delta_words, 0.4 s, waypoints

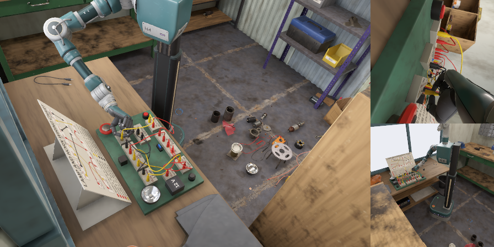R -142 942 733, 3 42 -90, 100 -9 -1, 0, tips 17 35 106, 19 55 108, 7 45 62, -10 43 56, -22 42 51. Base. Camera 1791, 10 74 67, 99 -14 0

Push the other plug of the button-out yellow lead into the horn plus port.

R down 3 away 1 open 1t502515492i503485491m500500500r500500500l500500500 B500500500
